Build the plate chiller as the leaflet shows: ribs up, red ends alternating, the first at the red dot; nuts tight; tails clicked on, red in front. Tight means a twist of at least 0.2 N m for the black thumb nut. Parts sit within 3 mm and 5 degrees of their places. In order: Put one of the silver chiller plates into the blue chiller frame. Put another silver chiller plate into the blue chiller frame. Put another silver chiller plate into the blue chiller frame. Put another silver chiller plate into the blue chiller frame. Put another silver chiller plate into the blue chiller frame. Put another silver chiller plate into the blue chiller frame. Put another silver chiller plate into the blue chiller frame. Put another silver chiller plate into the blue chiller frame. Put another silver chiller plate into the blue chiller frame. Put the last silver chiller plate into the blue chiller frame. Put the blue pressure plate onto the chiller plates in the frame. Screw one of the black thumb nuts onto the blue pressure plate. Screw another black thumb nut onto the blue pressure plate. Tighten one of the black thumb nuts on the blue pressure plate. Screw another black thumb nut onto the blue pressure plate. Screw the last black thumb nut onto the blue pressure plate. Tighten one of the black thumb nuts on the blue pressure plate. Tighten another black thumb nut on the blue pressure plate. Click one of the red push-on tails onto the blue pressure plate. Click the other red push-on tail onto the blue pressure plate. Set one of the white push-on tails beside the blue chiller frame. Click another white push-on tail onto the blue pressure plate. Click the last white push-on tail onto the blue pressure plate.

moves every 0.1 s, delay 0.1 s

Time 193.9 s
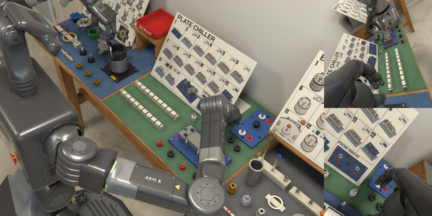C548 R558744457497600503571500571067t515506624i524587626m506587626r490540566l479539559e526701361 L446707531500600500413500549014t515468624i524439626m506439625r490460566l478460559e354685545

R547496524500496498500
R547500524500496498500 L499499499
R547506522499496498500
R544510520499497498500
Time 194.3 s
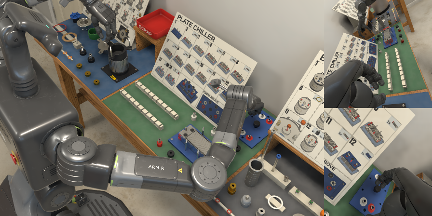C548 R578745467498600501566500575067t515506624i524587626m506587626r490540566l479539559e527701378 L446707531500600500413500549014t515468624i524439626m506439625r490460566l478460559e354685545

R539510518499497498500
R528510513500498498500
R516510507500499498500
R508509502
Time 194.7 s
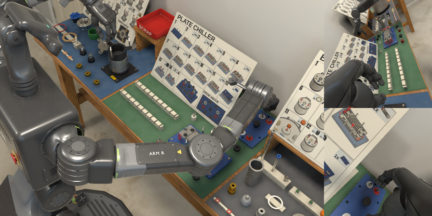C548 R590749473499600500564500577067t515506624i524587626m506587626r490540566l479539559e526701393 L446707531500600500413500549014t515468624i524439626m506439625r490460566l478460559e354685545

R503505499
R501502499
hold
hold
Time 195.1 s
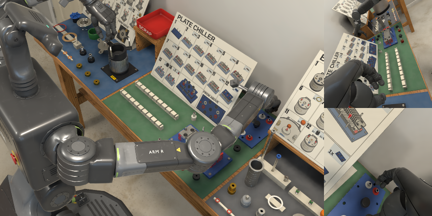C548 R591751473500600500564500577067t515506624i524587626m506587626r490540566l479539559e526702394 L446707531500600500413500549014t515468624i524439626m506439625r490460566l478460559e354685545

hold
hold
hold
R499500498
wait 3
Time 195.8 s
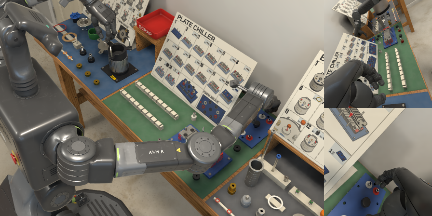C548 R591751473500600500564500577067t515506624i524587626m506587626r490540566l479539559e526702394 L446707531500600500413500549014t515468624i524439626m506439625r490460566l478460559e354685545

R501510499500499500500t500506500i500497500m500494500
R503521499t500511500i500491500m500490500
R502525499t500505500i500490500m500495500
R501520499t500504500i500497500m500495500
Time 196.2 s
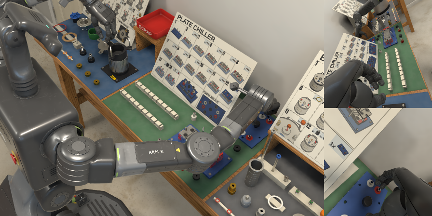C548 R592757473500600500563500577054t515513624i524582626m506581626r490540566l479539559e524705397 L446707531500600500413500549014t515468624i524439626m506439625r490460566l478460559e354685545

R499517499t500499500i500500499m500499500
R500512498t500505500i500499499m500496499r500500499l500500499
R499508498t500501500m500498500r499500500l500500501e500500504
R499504499t500502500i500499500m500498500l500500501
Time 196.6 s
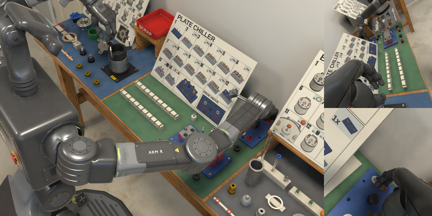C548 R592764473500600500563500577048t515515624i524579625m506578625r490540565l479539559e523707398 L446707531500600500413500549014t515468624i524439626m506439625r490460566l478460559e354685545

R500500499t500506499i500496500m500497499r500501499l500500499
Rt500501500i500499500m500501500r501500500l501500500
Rm500501500
Rr500500501l500500501
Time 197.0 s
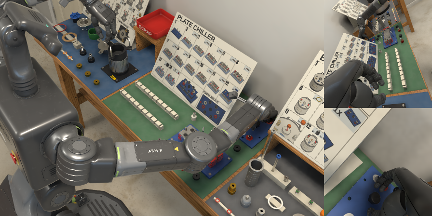C548 R592765472500600500563500577043t515518624i524576625m506576625r490540565l479539559e523707398 L446707531500600500413500549014t515468624i524439626m506439625r490460566l478460559e354685544

Rt500502500i500498500m500497500
Rt500505500i500496500m500495500
hold
Rt500504500i500496500m500495500
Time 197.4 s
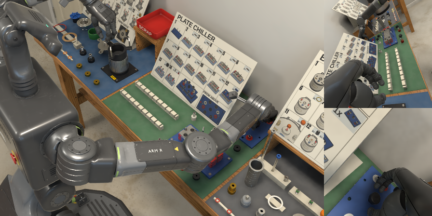C548 R592765473500600500563500577038t515521624i524574625m506573625r490540566l479539560e523707398 L446707531500600500413500549014t515468624i524439626m506439625r490460566l478460559e354685544

Rt500504500i500496500m500495500
Rm500495500
Rt499504500i500496500m500495500
Rt499504500i500496500m500495500
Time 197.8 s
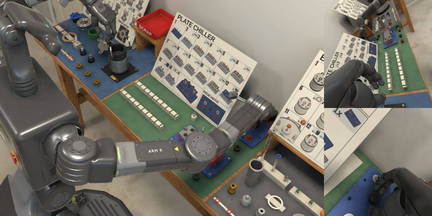C548 R592765473500600500563500577029t515524624i524569625m506567625r490540566l478539560e523707398 L446707531500600500413500549014t515468624i524439626m506439625r490460566l478460559e354685544

Rt500504500m500495500
Rt500504500i500496500m500495500
Rt500499500i500496500m500495500
Rt500499500m500495500
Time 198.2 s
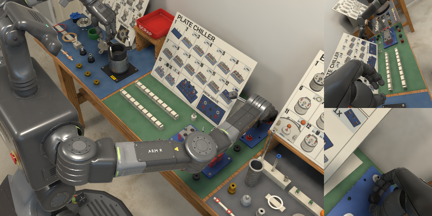C548 R592765472500600500563500577021t515527625i524565625m506562626r490540566l478539560e523707398 L446707531500600500413500549014t515468624i524439626m506439625r490460566l478460559e354685544

Ri500496501m500500499
Ri500496501m500501500
Ri500497500
Rt501507498i499498498m500495499r500500499l500500499
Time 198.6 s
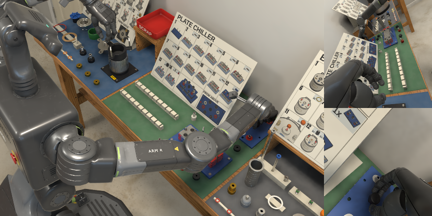C548 R592765473500600500563500577021t515526625i524562626m506562626r490540566l478539560e523707398 L446707531500600500413500549014t515468624i524439626m506439625r490460566l478460559e354685544

Rt501513497i499495497m500492497r500500497l501500497
hold
Rt501513497i499494498r500500497
Rm499493497r500500497l501500497
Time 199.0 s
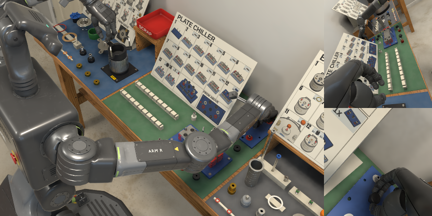C548 R592765473500600500563500577018t515528624i524562625m507560625r490540563l479539557e523707398 L446707531500600500413500549014t515468624i524439626m506439625r490460566l478460559e354685544

hold
Rr500500497
R499497499r500500497l500500498
R499489499
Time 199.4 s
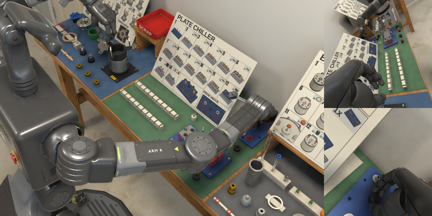C548 R592765473500600500563500577018t515529624i524562625m506560625r490540560l479539554e524707398 L446707531500600500413500549014t515468624i524439626m506439625r490460566l478460559e354685544

R500479499r500501497l500500498
R500470500t501514496i499493498m500493497l500501498
R498468500t501508498m500497499
R499463499t500505499i500497500m500497500r499501499l500501499
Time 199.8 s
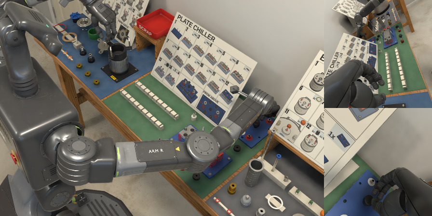C548 R592755473501600500563499577000t516541621i523556623m506553622r491541557l479540552e525703396 L446707531500600500413500549014t515468624i524439626m506439625r490460566l478460559e354685544

R500500499t499491504i501504502m500503503r499499509l500499508
Rt499494504i501502503m501500503
Rt499497503i501500502m501499502
Rt500504500i500496500m500496500
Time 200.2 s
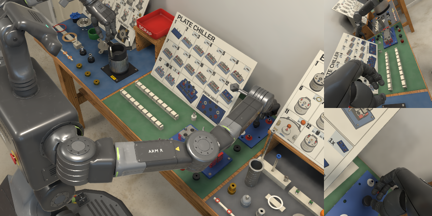C548 R592755473500600500563500577005t515536625i524558626m507553625r490540566l478539559e525703396 L446707531500600499413500549014t515468624i524439626m506439625r490460566l478460559e354685545

Rt500506500i500493500m500497500
Rt500502500i500497500m500503500
R499500499t500493500i500507499m500510500
Rt500487500i500513499m500515500
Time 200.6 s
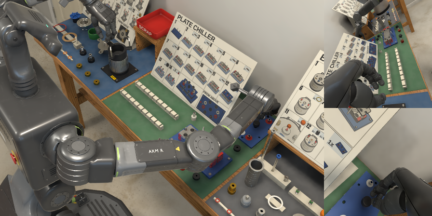C548 R592755473500600500563500577000t515539625i524553627m507554625r490540566l478539560e525703396 L446707531500600500413500549014t515468624i524439626m506439625r490460566l478460559e354685544

Rt500482500i500519499m500518500
Rt500485500i500516500m500515500
hold
hold
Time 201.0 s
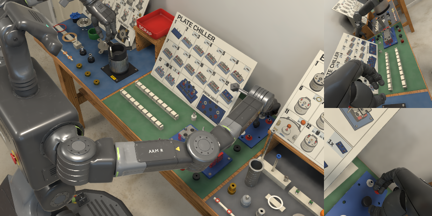C548 R592755473500600500563500577037t515521624i524573626m507573625r490540566l478539560e525703396 L446707531500600500413500549014t515468624i524439626m506439625r490460566l478460559e354685544

hold
hold
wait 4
R499501499
R498505499
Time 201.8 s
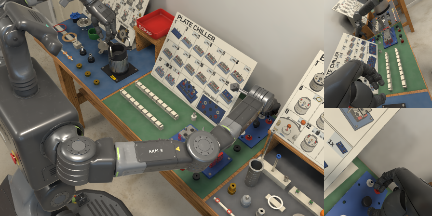C548 R592755473500600500563500577040t515520624i524574626m506574625r490540566l478539560e525703396 L446707531500600500413500549014t515468624i524439626m506439625r490460566l478460559e354685544

R498509499
R498511499
R499512500
R500513500
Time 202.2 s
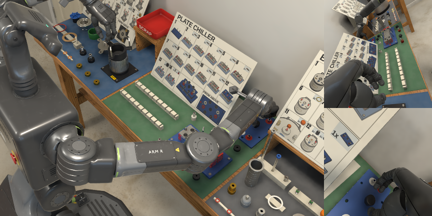C548 R592760473500600500563500577040t515520624i524574626m506574625r490540566l478539560e524706397 L446707531500600500413500549014t515468624i524439626m506439625r490460566l478460559e354685544

R500512499
R499511498
R499507499
R499503499
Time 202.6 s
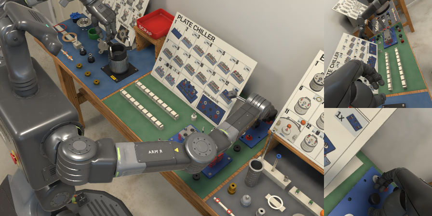C548 R592765473500600500563500577040t515520624i524574626m506574625r490540566l478539560e523708398 L446707531500600500413500549014t515468624i524439626m506439625r490460566l478460559e354685544

hold
R499500499
hold
hold
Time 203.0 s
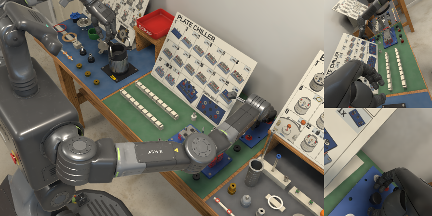C548 R592765473500600500563500577040t515520624i524574626m506574625r490540566l478539560e523708398 L446707531500600500413500549014t515468624i524439626m506439625r490460566l478460559e354685544

Rt500502500i500498500m500499500
Rt500506500i500494500m500495500
hold
Rt500505500i500494500m500495500
Rt500504500i500494500m500495500
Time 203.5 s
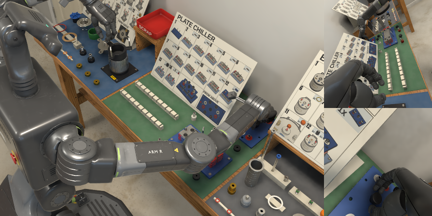C548 R592765473500600500563500577029t515525624i524568626m506570625r490540566l478539560e523708398 L446707531500600500413500549014t515468624i524439626m506439625r490460566l478460559e354685544

Rt500504500i500494500m500495500
Rt500504500i500494500m500495500
Rt500499500i500493500m500495500
Ri500498499m500495500
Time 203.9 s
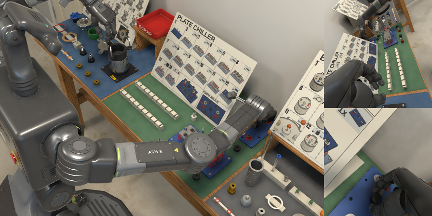C548 R591765473500600500563500577021t515527625i524562626m506564625r490540566l478539560e523708398 L446707531500600500413500549014t515468624i524439626m506439625r490460566l478460559e354685544

Rm500495500
Rt500508498i499495498m500499499l500500499
Rt501515497i499491498m499496498r500500497l501500497
Rt501519495i498489497m499494496
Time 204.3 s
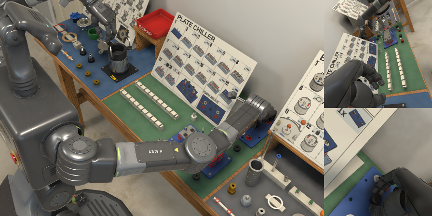C548 R592765473500600500563500577019t515527624i524561626m506562625r490540566l478539559e523708398 L446707531500600500413500549014t515468624i524439626m506439625r490460566l478460559e354685544

Rt501514497i499491498
Ri498491497m500494497r500500497l501501497
Rm500495498
Rr500500497
Rr500501497l500500498
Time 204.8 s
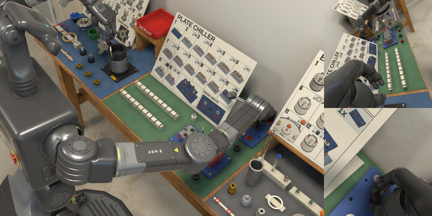C548 R591765473500600500563500577018t515528625i524560626m506562624r490540561l479540555e523708398 L446707531500600500413500549014t515468624i524439626m506439625r490460566l478460559e354685544

hold
Rr500501497l500500498
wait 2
Rm500496499r500501498l500501499
R500498498
R500496498
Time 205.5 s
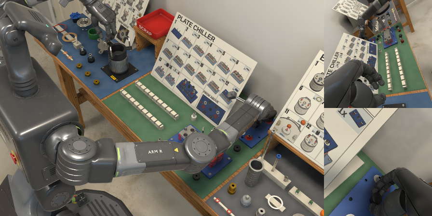C548 R591765473500600500563500577018t515528625i524560626m506562625r490541557l478540552e523708398 L446707531500600500413500549014t515468624i524439626m506439625r490460566l478460559e354685544

R499495498
R499493499t501515496i498489497m500494498r500502499l500501499
R499491500t502517495i498489496
R499490500t502519494i498488496m500493497
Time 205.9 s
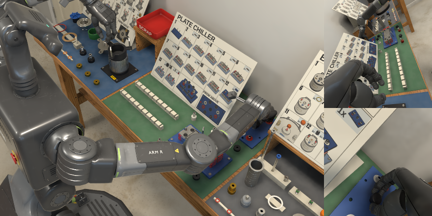C548 R591764473500600500563500577017t514529625i524559626m506562625r490542556l478541551e524708397 L446707531500600500413500549014t515468624i524439626m506439625r490460566l478460559e354685544

Ri498490496m500493497
Rm500492496
Rt500515495i499495498m500491496
hold
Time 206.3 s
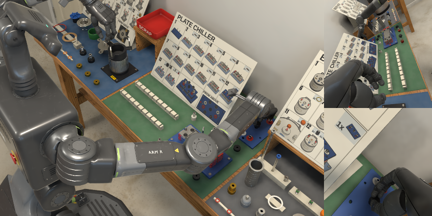C548 R591762473501600500563499577006t516536623i523553623m506561624r490543555l478542551e524707397 L445707531500600500413500549014t515468624i524439626m506439625r490460566l478460559e354685544

Rt500511496i499497499m500493497r500500501
R500502498t500505499i500503501m500498499r500499502l500499501
Rt499493501i501513502m500507500r500499503l501498506
Rt499485502i501517502m500513501r500498508
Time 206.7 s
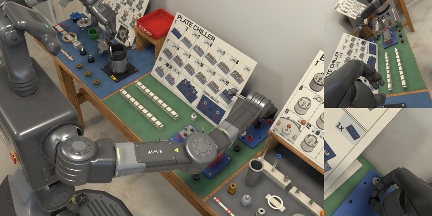C548 R591762473500600500563499577008t516535623i523556624m506561624r490542557l478541552e524707397 L446707531500600500413500549014t515468624i524439626m506439625r490460566l478460559e354685545

Rt499483501i501518501m500514501r500498505l501498507
Rt499484501m500508501r500499503
Rt500494500i500506500r500500502
Rt500499500l500500501
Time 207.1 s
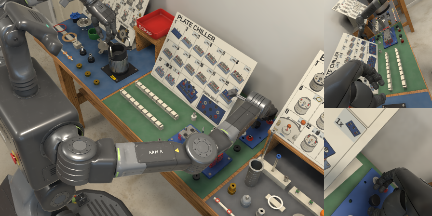C548 R591763473500600500563500577042t515517624i524573625m506574625r490541563l479539559e524707397 L446707531500600500413500549014t515468624i524439626m506439625r490460566l478460559e354685544

Rr500500502
R500498498r500500502
Rt500501500
hold
hold
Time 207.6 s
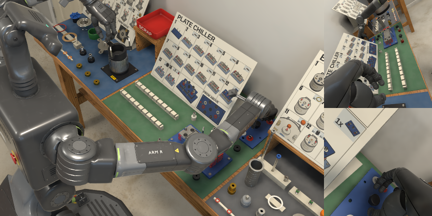C548 R592762473500600500563500577040t515519624i524574625m506574625r490541566l479539559e524707397 L446707531500600500413500549014t515468624i524439626m506439625r490460566l478460559e354685544

R501501498
R502504497500501500500
R502506497500501501500
R501505498
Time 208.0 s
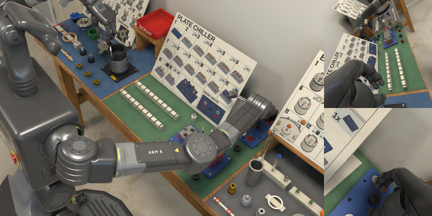C548 R592764472500600500564500577040t515519624i524574625m506574625r490541566l479539559e523707398 L446707531500600500413500549014t515468624i524439626m506439625r490460566l478460559e354685544

R501505498
R500506499
R500506499
R499505499
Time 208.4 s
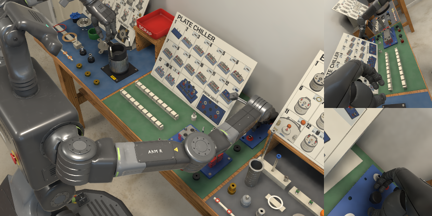C548 R593767472499600500564500577040t515519624i524574625m506574625r490541566l479539559e523709399 L446707531500600500413500549014t515468624i524439626m506439625r490460566l478460559e354685544

R499503498
R499502498
hold
hold
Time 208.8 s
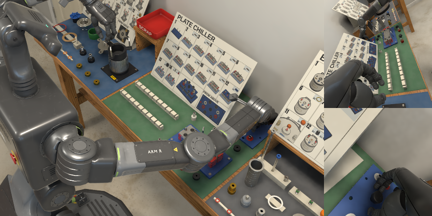C548 R593767472500600500564500577040t515519624i524574625m506574625r490541566l479539559e523709399 L446707531500600500413500549014t515468624i524439626m506439625r490460566l478460559e354685544

R499502499t500504500i500495500m500495500
R498501499
R498501499t500505500m500495500
Rt500504500i500495500m500495500
Rt500504500i500495500m500495500
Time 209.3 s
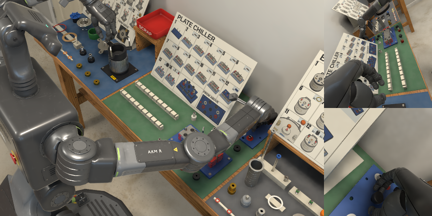C548 R592767472500600500564500577032t515522624i524570625m506569625r490541566l479539559e523709399 L446707531500600500413500549014t515468624i524439626m506439625r490460566l478460559e354685544

Rt500504500i500495500m500495500
Rt500505500i500495500m500495500
Rt500505500i500495500m500495500
Rt500506500i500495500m500495500
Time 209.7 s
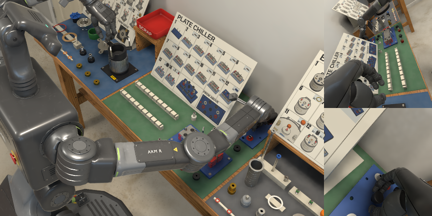C548 R592767472499600500564500577023t515525625i524564625m506563625r490541566l479539559e523709399 L446707531500600500413500549014t515468624i524439626m506439625r490460566l478460559e354685544

Rt500506500i500495500m500495500
Rt500506500i500499500m500500499
Rt500503499i500498499m500499499
Rt501511497i499495498m500495498r500500499l500500499
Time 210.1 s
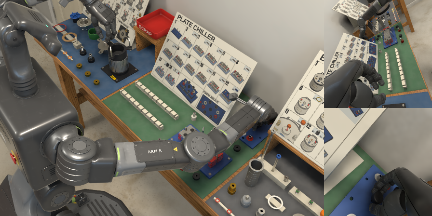C548 R592767472499600500564500577018t515528625i524561626m506561625r490541566l479539559e523709399 L446707531500600500413500549014t515468624i524439626m506439625r490460566l478460559e354685545

R500501499t502518494i498490497m500490496r500500497l501500497
R500499499t502523492i498488496m499488495
Rm499490495r500500497
Rr500500497l501501497
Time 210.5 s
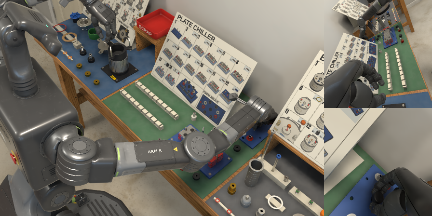C548 R592767472499600500564501577013t515530624i524559625m506558625r491541563l479539557e523709399 L446707531500600500413500549014t515468624i524439626m506439625r490460566l478460559e354685545

Rm500491496
Rr499500497
Rr499500497l500500498
hold
hold
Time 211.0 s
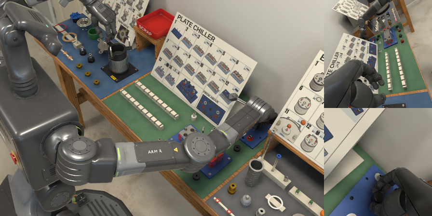C548 R592767472499600500564500577013t515530624i524559625m506558625r490540559l479540553e523709399 L446707531500600500413500549014t515468624i524439626m506439625r490460566l478460559e354685544

R500497499r500501498l500501498
R500494499
R500490499
R499487499
R498486498t502521493r500502499l500501500
